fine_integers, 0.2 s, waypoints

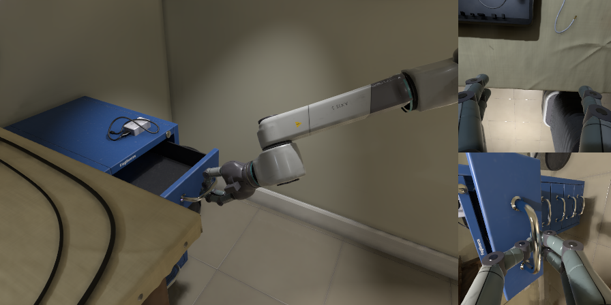R 689 -451 549, 79 -1 -61, -61 1 -79, 0, tips 0 -3 143, 12 2 145, -12 2 145. L 567 362 822, 0 0 -100, 0 -100 0, 126, tips 0 75 145, 12 -74 147, -12 -74 147. Camera 366 40 1043, 39 -74 -55, -87 -49 3
68911,-45115,54863,-16711,16878,-8244,0,0,-257,14252,1152,208,14526,-1151,202,14543,56672,36176,82218,-31407,5,42,12610,0,7515,14544,1152,-7409,14653,-1151,-7409,14653

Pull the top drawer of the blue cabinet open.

65312,-44831,54863,-16733,16744,-8218,0,0,1501,13119,1152,-1452,13575,-1151,-1517,13576,56655,36246,82284,-31414,1,16,12610,0,7516,14543,1151,-7410,14652,-1152,-7410,14652
